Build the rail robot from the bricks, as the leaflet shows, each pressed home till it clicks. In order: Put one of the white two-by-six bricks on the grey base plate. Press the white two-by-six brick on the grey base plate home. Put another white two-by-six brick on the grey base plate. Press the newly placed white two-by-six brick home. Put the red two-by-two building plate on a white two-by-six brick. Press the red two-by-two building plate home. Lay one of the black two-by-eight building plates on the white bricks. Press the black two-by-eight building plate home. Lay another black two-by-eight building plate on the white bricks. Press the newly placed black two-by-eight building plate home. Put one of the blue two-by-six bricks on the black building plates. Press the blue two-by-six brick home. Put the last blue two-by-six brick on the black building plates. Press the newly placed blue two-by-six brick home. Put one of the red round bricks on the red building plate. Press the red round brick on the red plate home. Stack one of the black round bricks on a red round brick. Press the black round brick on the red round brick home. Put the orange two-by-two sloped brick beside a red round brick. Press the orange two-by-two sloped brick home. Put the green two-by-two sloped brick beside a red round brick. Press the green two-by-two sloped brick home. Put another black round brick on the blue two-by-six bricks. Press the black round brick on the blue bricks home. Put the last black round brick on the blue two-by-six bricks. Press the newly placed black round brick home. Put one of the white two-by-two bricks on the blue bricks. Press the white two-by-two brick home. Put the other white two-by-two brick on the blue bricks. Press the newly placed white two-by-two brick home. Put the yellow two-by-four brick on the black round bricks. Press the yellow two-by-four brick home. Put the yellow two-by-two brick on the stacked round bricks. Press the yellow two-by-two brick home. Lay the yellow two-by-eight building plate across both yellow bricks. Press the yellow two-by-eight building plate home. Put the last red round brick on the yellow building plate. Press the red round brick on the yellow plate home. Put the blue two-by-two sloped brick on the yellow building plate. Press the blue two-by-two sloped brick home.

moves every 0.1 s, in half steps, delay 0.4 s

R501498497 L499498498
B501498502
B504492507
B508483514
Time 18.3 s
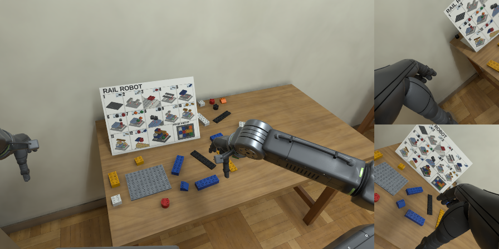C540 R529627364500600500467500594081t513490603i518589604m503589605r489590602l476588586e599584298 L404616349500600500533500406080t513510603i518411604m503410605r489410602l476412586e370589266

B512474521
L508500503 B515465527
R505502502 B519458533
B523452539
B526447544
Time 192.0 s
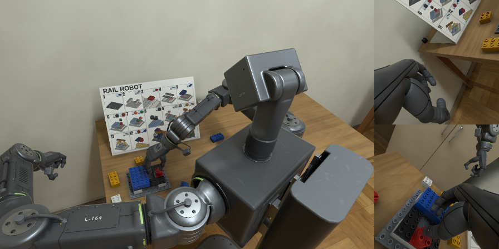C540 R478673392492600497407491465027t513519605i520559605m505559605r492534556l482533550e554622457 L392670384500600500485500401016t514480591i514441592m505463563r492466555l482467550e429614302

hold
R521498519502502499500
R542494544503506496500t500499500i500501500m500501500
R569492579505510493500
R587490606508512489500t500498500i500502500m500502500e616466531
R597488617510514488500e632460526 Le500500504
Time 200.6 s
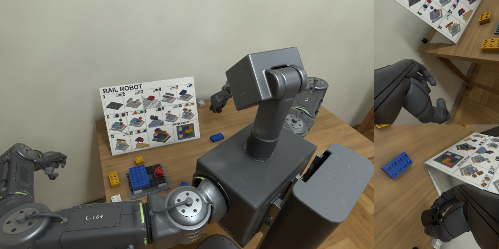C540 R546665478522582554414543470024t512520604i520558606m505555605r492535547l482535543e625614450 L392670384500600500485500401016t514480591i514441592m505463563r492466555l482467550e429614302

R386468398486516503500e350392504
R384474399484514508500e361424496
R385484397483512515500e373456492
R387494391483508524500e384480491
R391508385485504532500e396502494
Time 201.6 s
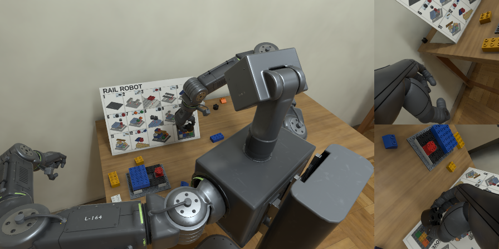C540 R504656430531587538414543472024t512520604i520558606m505555605r491536547l482535543e571588456 L392670384500600500485500401016t514480591i514441592m505463563r492466555l482467550e429614302

R436552396490490547500
R453552425493492535500
R474548457495496521500
R488538481
R496526493
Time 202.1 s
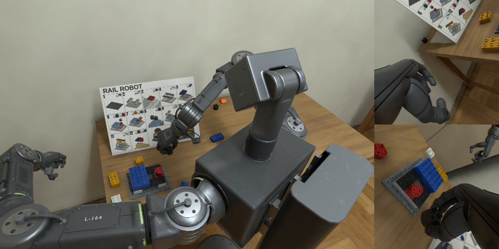C540 R486667406498595532407510466023t512520604i520558606m505555605r491536547l482535542e553601455 L392670384500600500485500401016t514480591i514441592m505463563r492466555l482467550e429614302

R501514497t502518495i499488496m501493497
hold
hold
Ri498488497
hold
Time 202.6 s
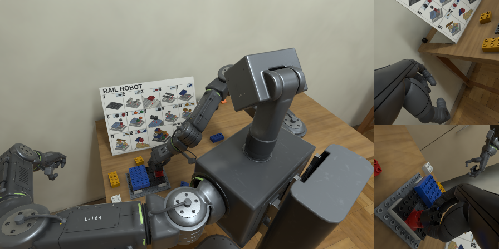C540 R480675398486595529407498464023t512520604i520558606m505555605r491536547l482535542e548610454 L392670384500600500485500401016t514480591i514441592m505463563r492466555l482467550e429614302

hold
hold
hold
R503500501
hold
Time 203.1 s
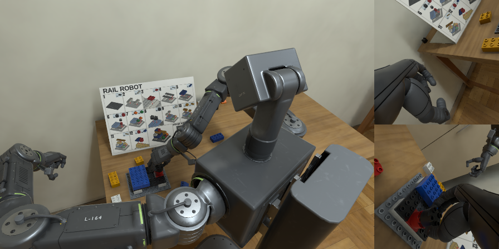C540 R480676398486595529407497464024t511520604i521557605m506555605r491536547l482535542e548611454 L392670384500600500485500401016t514480591i514441592m505463563r492466555l482467550e429614302

Rt504519495m499493497
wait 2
R501502502496504500500e499500498
R500504504492508497500
R498506505489512496500
R498506505487512497500
R500504504490508498500t502521494i498487496
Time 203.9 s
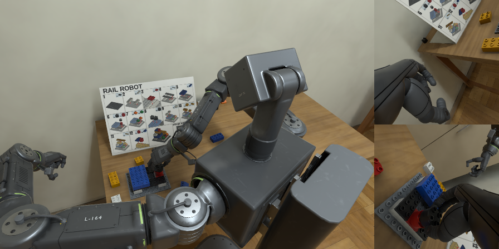C540 R480676398486595529407497464024t513520604i520558605m505554605r491536547l482535542e548611454 L392670384500600500485500401016t514480591i514441592m505463563r492466555l482467550e429614302

R502504504m500493497
Rm500492497
R503502501t503522493
hold
R500502500
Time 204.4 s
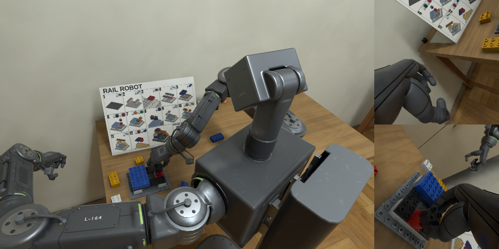C540 R479677399490597523405497470024t512520604i520558605m505554605r491536547l482535542e549612455 L392670384500600500485500401016t514480591i514441592m505463563r492466555l482467550e429614302

Rt503519495m500494498
R501502497i498488496
Rt504519495
Rt505522493i498487496m500492497
R504500498t505524492i498486496m500491497
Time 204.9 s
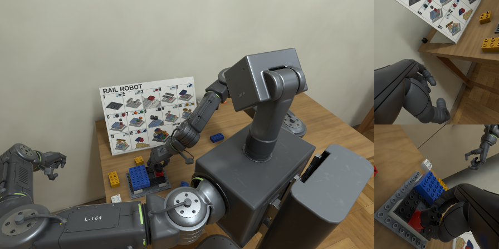C540 R479678399490597522405497470023t512520604i520558605m505554605r491536547l482535542e549612455 L392670384500600500485500401016t514480591i514441592m505463563r492466555l482467550e429614302

R504500500t505527491i497484495m500490496
hold
R504502503
Ri498484495
R501506502
R500510500
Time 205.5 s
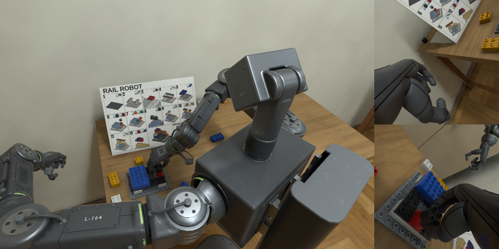C540 R479678399490597522405497470023t511520604i520558605m505554605r491536547l482535542e549613455 L392670384500600500485500401016t514480591i514441592m505463563r492466555l482467550e429614302

R500514500
R500514500
hold
hold
R502506499t505520494i499488497m500493498
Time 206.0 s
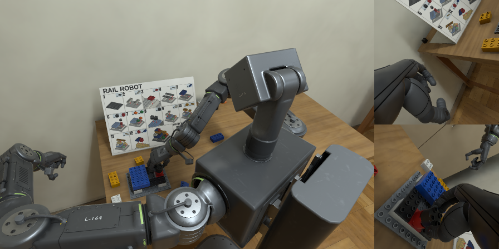C540 R479678399490597522405497470023t511520604i520557605m505554605r491536547l482535542e549613455 L392670384500600500485500401016t514480591i514441592m505463563r492466555l482467550e429614302

Rt502507499i499496499m500498499
R503504501t500499500i500501500m500501500
Rt500499500
R504502500t500499500i500502500m500502500
R504496498t500498500i500502500m500503500
R504484498t501495500i500506500m500507500r500499501l500500501
R503468496t501494500i500508500m500509500r500498503l501498502
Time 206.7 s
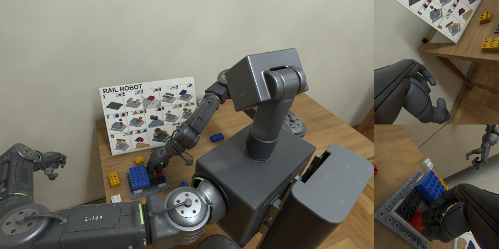C540 R479679399490597523405497470026t511518604i520558605m505555605r491536547l482535542e549614455 L392670384500600500485500401016t514480591i514441592m505463563r492466555l482467550e429614302

R503458496t501496500i500505500r500499505l500499504
R498456496m500505500l500499503
R479470490497502495500t501500500r500500502e480470488
R462486483494502492500r500500502l501499504e461480477
R462498483
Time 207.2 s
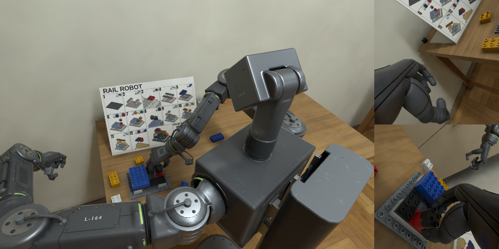C540 R479677399490597522405497470039t512513604i520566605m505563605r491534549l482534544e549611455 L392670384500600500485500401016t514480591i514441592m505463563r492466555l482467550e429614302

R475504490r500500502
R492506497r500500502
R501510502
R504514503500500500500
R503518501r500500501
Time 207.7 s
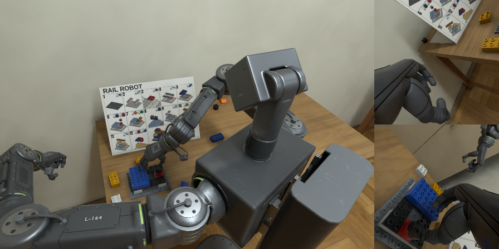C540 R474672396494598520404500472042t512512604i520566605m505567605r491534553l482532549e544608451 L392670384500600500485500401016t514480591i514441592m505463563r492466555l482467550e429614302

R502520499
R502522499
R503522501
hold
R501512506t505501501
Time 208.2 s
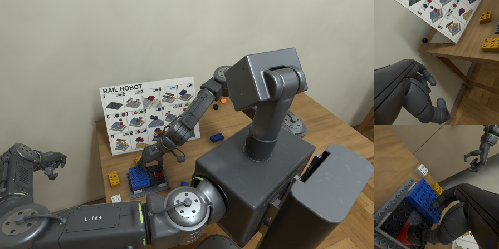C540 R473675396494598520404500471041t512512604i520566605m505567605r491534555l482532550e543609451 L392670384500600500485500401016t514480591i514441592m505463563r492466555l482467550e429614302

R501500506t506501501
R503486505t507501501
R504474504t506501501
R507462501t505501501
R509458500t499500500
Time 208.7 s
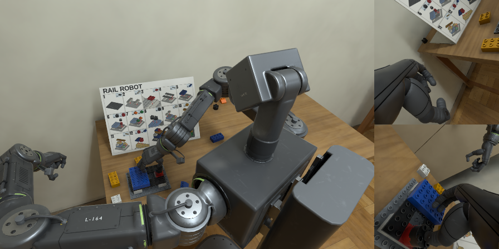C540 R473675396495598521404502472042t509512604i520566605m505567605r491534555l482532550e543609451 L392670384500600500485500401016t514480591i514441592m505463563r492466555l482467550e429614302

R506468499t497500500
R503482501
hold
hold
hold
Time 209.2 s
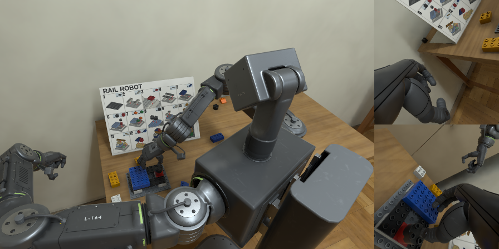C540 R474669396494598520404500471041t515513605i520566605m505567605r491534555l482532550e545606452 L392670384500600500485500401016t514480591i514441592m505463563r492466555l482467550e429614302

hold
R504482521501506506500e517488507
R505462546501516511500t500499500e538480517
R509432580501526520500e567470527
R514410603503532523500i500501500
R514396616503538528500
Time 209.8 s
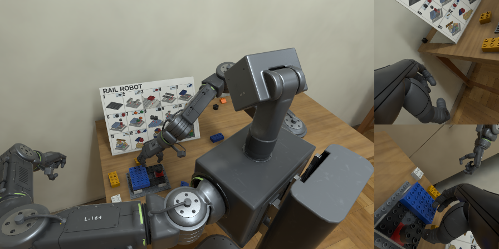C540 R474668397494598520404500472041t513513605i520566605m505567605r491534555l482532550e545605452 L392670384500600500485500401016t514480591i514441592m505463563r492466555l482467550e429614302

R512390622503540528500t500499500m500501500
R508392622504540530500
R506394623504540530500e576476509
R508398622504540530500
R508398623504540530500t500499500i500501500
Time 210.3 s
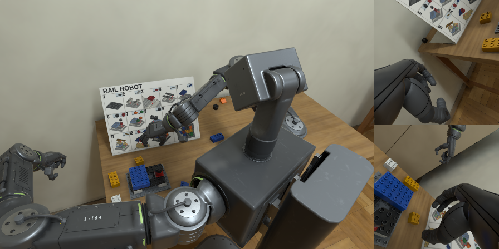C540 R475652415484596523401485491042t513512605i520567605m505567605r491534555l482532550e562599458 L392670384500600500485500401016t514480591i514441592m505463563r492466555l482467550e429614302

R511398624504540530500
R513400623504540530500m500501500
R512400622505540529500e535486498
R512400617505540529500t500499500i500501500e525484496
R512400613504540530500e515484495
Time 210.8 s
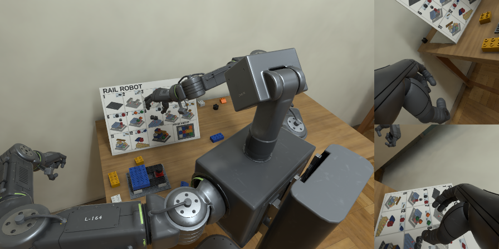C540 R475630441472591531408465519044t513511605i520567605m505567605r491534555l482532550e577595459 L392670384500600500485500401016t514480591i514441592m505463563r492466555l482467550e429614302

R516398611504540530500e509486496
R515396614504540530500e497486495
R512394617504542530500m500501500e488484495
R510400618504542530500e479486495
R515410618504544530500t500499500i500501500e473488496
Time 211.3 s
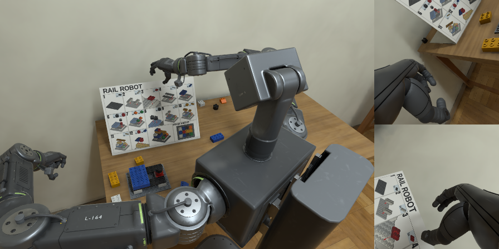C540 R476609467464583542426447542046t513510605i520568605m505568605r491534555l482532550e583592459 L392670384500600500485500401016t514480591i514441592m505463563r492466555l482467550e429614302

R533440618500550531500e479498499
R556478615495558534500e488510504
R579530595488560530500e509528509
R594572571483558529500e526536512
R598600552480552523500e538524508
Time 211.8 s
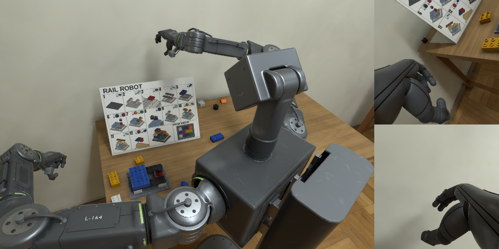C540 R479588492462575554454434560047t513510605i520569605m505569605r491534555l482532550e580589458 L392670384500600500485500401016t514480591i514441592m505463563r492466555l482467550e429614302

R597610545479550522500e536502500
R597612545479550520500e533488495
R599612546477550521500e529478490
R600616548477550521500e521480492
R598622547477548521500e513486494
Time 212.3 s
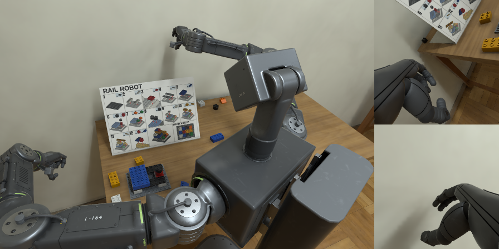C540 R495597510470574560496436577047t513509605i520569605m505569605r491534555l482532550e586593459 L392670384500600500485500401016t514480591i514441592m505463563r492466555l482467550e429614302

R598622547476548519500e507504501
R596618548476548519500e504516504
R599618549476550519500e504530509
R598620547477550521500
R598622547477550521500
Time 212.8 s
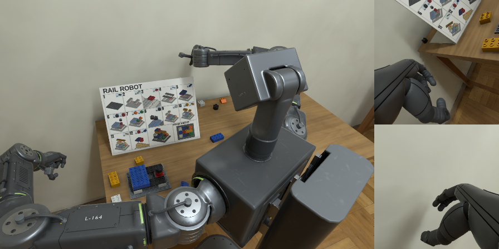C540 R516622520479580557533451581047t513509605i520569605m505569605r491534555l482532550e592591458 L392670384500600500485500401016t514480591i514441592m505463563r492466555l482467550e429614302

R599618546477548521500
R601616545477548521500e503550510
R605614544477548521500
R605612544479548520500
R601606541479546520500
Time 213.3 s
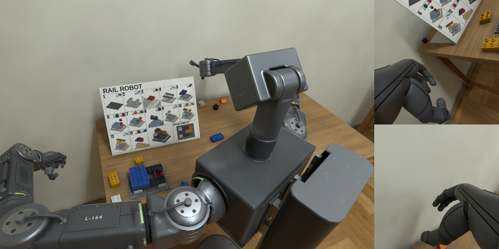C540 R536648531485586548566472570047t513509605i520569605m505569605r491534555l482532550e594600460 L392670384500600500485500401016t514480591i514441592m505463563r492466555l482467550e429614302

R586590533481538516500
R565570523487530513500
R539542512493518508500
hold
R506504499
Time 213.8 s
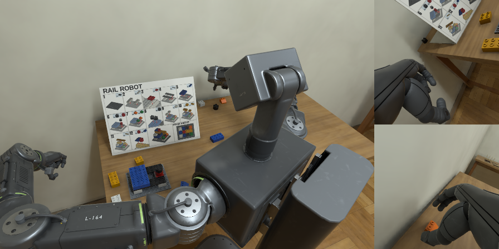C540 R557672540487591538589494546047t513509605i520569605m505569605r491534555l482532550e594611462 L392670384500600500485500401016t514480591i514441592m505463563r492466555l482467550e429614302

hold
hold
hold
hold
R500498496
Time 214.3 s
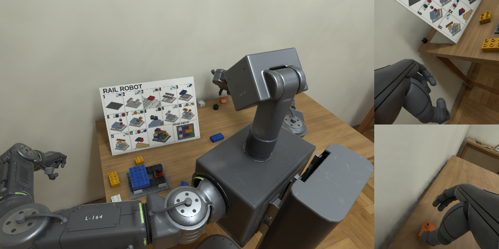C540 R564679543486593535593500537047t513509605i520569605m505569605r491534555l482532550e593614462 L392670384500600500485500401016t514480591i514441592m505463563r492466555l482467550e429614302

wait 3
R502514499
R502528499
R502540499e481516503
R501542497
R499542498
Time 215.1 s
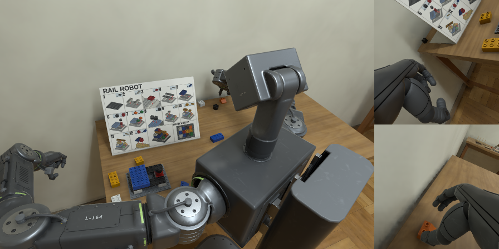C540 R564680542486593535593500537047t513509605i520569605m505569605r491534555l482532550e593614462 L392670384500600500485500401016t514480591i514441592m505463563r492466555l482467550e429614302

R499538498t500503500i500497500m500498501
R499528498t500505500i500495500m500496501
R499516498i500495500m500495500
Rt500504500i500495500m500495500
Rt500504500i500495500m500494500
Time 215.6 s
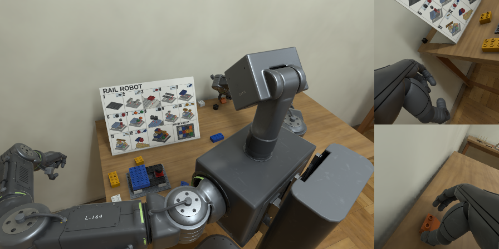C540 R563689543486593535593500537047t513510605i520569605m505569605r491534555l482532550e590618462 L392670384500600500485500401016t514480591i514441592m505463563r492466555l482467550e429614302

R501500497t500504500i500495500m500495500
R501498497t500504500i500495500m500495500
R501488497t500505500i500495500m500495500
R502472495t500500499i500498500m500495500
R500454496t501510498i499497499m500496498r500500499
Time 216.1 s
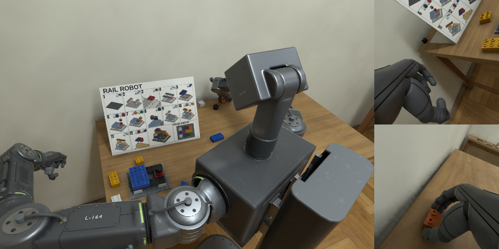C540 R563691543486593535593500537032t513516605i520561605m505561605r491534555l482532550e589619462 L392670384500600500485500401016t514480591i514441592m505463563r492466555l482467550e429614302

R499444494t502521494i499492497m500492496r500500497l500500498
R500446496t503529491i499488497m499489495l501500498
R501458497t502527491i499488497l501500498
R502474499i499487496m499487495r500500498l501500498
Rr500500498
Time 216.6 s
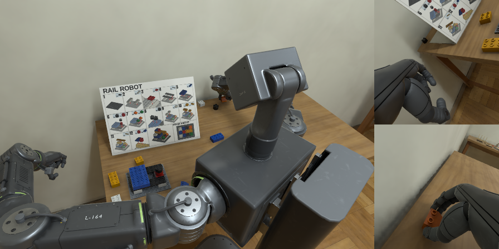C540 R563685542486592535593500537027t513518604i520558605m506558605r491534554l482532550e591616462 L392670384500600500485500401016t514480591i514441592m505463563r492466555l482467550e429614302

R502494499i498487496r500500498l500500498
hold
Rr500500498l500500498
hold
R500498496500492500500
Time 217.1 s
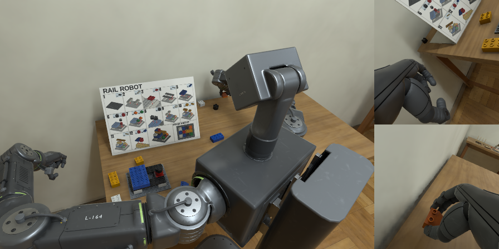C540 R563680542486593535593500537026t513519604i520558605m505558605r492534551l483532546e593614462 L392670384500600500485500401016t514480591i514441592m505463563r492466555l482467550e429614302

R500498491500480500500r500501498l500501499e519490497
R499500485500464500500
R503500479500448500500e569496485
R503498474500434500500e588506478
R503498471500428500500e591506472
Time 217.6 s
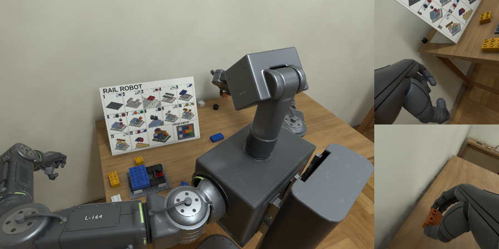C540 R563679542485593535591500540026t513519604i519558605m505558605r492534549l482533544e594613462 L392670384500600500485500401016t514480591i514441592m505463563r492466555l482467550e429614302

R502498472498426501500e586514470
R503500471498424501500
R502498472501424502500
R504496473501424502500
R502496472501426502500
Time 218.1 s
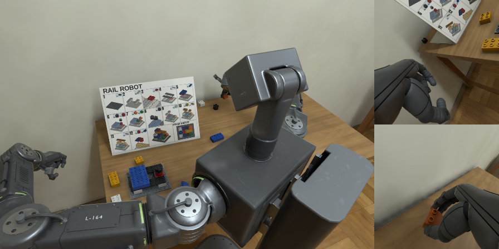C540 R562680537472593525565499576026t513519604i519558605m505558605r492535548l482533544e611613457 L392670384500600500485500401016t514480591i514441592m505463563r492466555l482467550e429614302

R502496472501426502500
R502498472500424500500
R504498473500424500500
R504504476501430502500
R504516480501440502500
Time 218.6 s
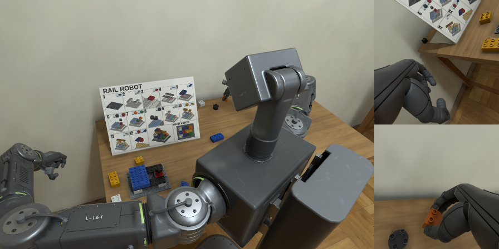C540 R562680530463593506517500599026t513519604i519558605m505558605r492535548l482533544e624616451 L392670384500600500485500401016t514480591i514441592m505463563r492466555l482467550e429614302

R502532486501454502500
R499550494
R498554496
R499546498t501526491r500501499l500501499
R499528498
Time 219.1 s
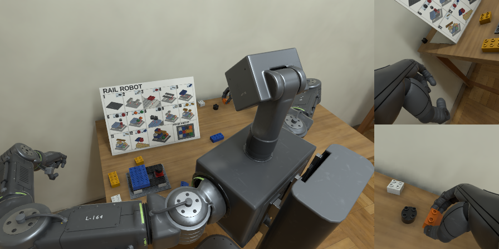C540 R562682525465593489470500595026t513519604i519558605m505558605r492535548l482533544e626617450 L392670384500600500485500401016t514480591i514441592m505463563r492466555l482467550e429614302

hold
R502504499
hold
hold
hold
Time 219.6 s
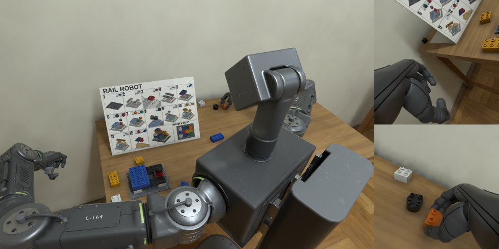C540 R562691525465593487465500594026t512519604i519558605m505558605r492536547l482534543e623620451 L392670384500600500485500401016t514480591i514441592m505463563r492466555l482467550e429614302

Rt501514497i500494499m500493498
Rt500501500i500499500m500499500
Rt500499500i500501500m500501500
Rt500499500i500502500m500502500
Rt500499500i500502500m500502500
Rt500498500i500503500m500503500
Rt500492500i500508500m500508500r500500502l500500502
Ri500508500m500509500r500499503l500499502
Rr500498504l500499505
Rt501498500m500505500r500499505
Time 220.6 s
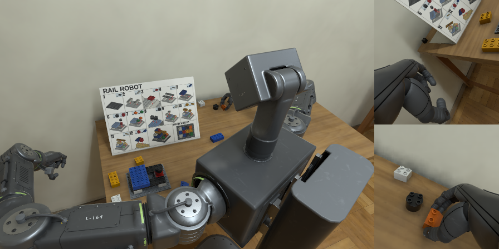C540 R562691525465593487465500594031t512517605i520560605m505560605r492536547l482534543e623620451 L392670384500600500485500401016t514480591i514441592m505463563r492466555l482467550e429614302

Rm500501500r500500503
Rr500500502
Rr500500502l500500501
R502496499
Rr500500502l501499502
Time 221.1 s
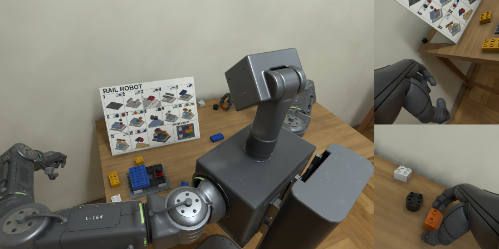C540 R562691525465593487465500594048t512509605i520569605m505570605r492534552l482533548e623620451 L392670384500600500485500401016t514480591i514441592m505463563r492466555l482467550e429614302

hold
R500490500
R499478498
R499460498
R501446497
R503442496
R502452495
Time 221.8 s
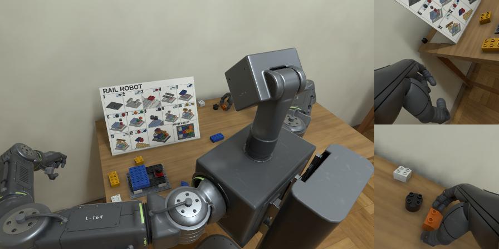C540 R562690525465593487465500594048t513509605i520569605m505570605r492534555l482532550e623620451 L392670384500600500485500401016t514480591i514441592m505463563r492466555l482467550e429614302

R501466497
hold
hold
R501498497
hold
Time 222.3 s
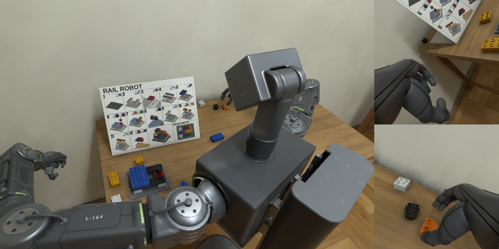C540 R562681525465593487465500594048t513509605i520569605m505570605r492534556l482532550e626618449 L392670384500600500485500401016t514480591i514441592m505463563r492466555l482467550e429614302

hold
R501498497i500501500
Rt500498500i500504501m500496499
Rt500492501i498510501m499485491
Rt500485500i495514500m499470473
Rt500484498i495515498m500472466
Rt500488498i495510498m501484469
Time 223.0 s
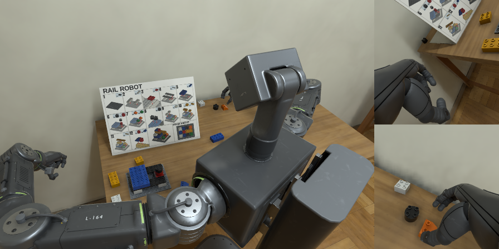C540 R562679525465593487465500594048t513509605i520570605m505569605r492534556l482532550e627617449 L392670384500600500485500401016t514480591i514441592m505463563r492466555l482467550e429614302

hold
hold
Rm500500497
hold
hold
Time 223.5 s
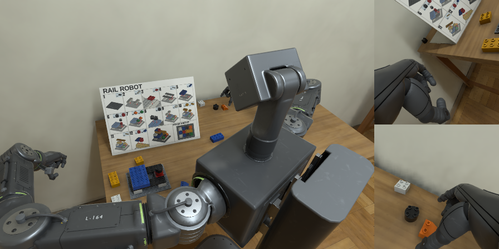C540 R562679525465593487465500594060t513490603i513588604m505536565r492534556l482532550e627617449 L392670384500600500485500401016t514480591i514441592m505463563r492466555l482467550e429614302

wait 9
R498498496505500488500t500504501i500499500e492490506 Le500500504
R494498496509498473500t500507501i500497501
R490498494516498456500t500509501i500495501
R487500493522498442500t500509500i500493500
R486498494527500433500t500511500i500490499
R487498496527500433500t500507500i500493499
